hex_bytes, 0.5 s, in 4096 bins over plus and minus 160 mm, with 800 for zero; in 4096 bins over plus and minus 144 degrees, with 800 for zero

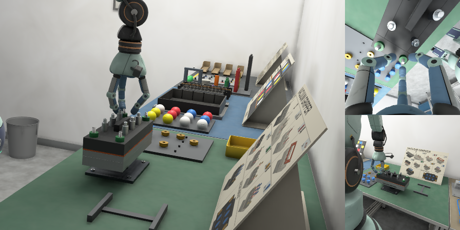R -100 268 1095, 0 100 0, -99 0 17, 31, tips 0 -24 146, 21 12 146, -20 12 146. Base. Camera 401, 3 24 97, 99 -10 0

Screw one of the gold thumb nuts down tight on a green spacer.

5C45DF7CA7FB7FE7E8BBA800800800800800800800800800800800800
